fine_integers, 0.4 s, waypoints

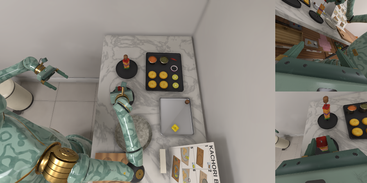R 508 -237 155, 64 44 -63, 56 -83 0, 35. L 415 149 68, -3 -94 -33, -92 -10 39, 110. Base. Camera 182 -487 1039, 36 16 -92, 43 -90 1
50849,-23651,15464,-25158,-7746,-11891,3522,41525,14886,6791,16453,-11037,7408,11000,0,0,0

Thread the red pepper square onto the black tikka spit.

50849,-23651,13064,-25154,-7750,-11899,3122,41529,14865,6695,16458,-11039,7414,11000,8,-22,8
